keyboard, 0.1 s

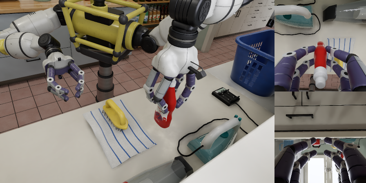R -248 586 701, 53 32 -79, 83 0 56, 30, tips 29 -28 234, 29 28 235, -29 27 235, -29 -28 234. L 163 454 539, 3 100 1, -84 3 -54, 36, tips 30 31 234, 29 -30 234, -29 -28 234, -29 28 234. Camera 630, 7 61 79, 99 -11 0

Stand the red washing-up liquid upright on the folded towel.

L> a19 f1 s11 x15
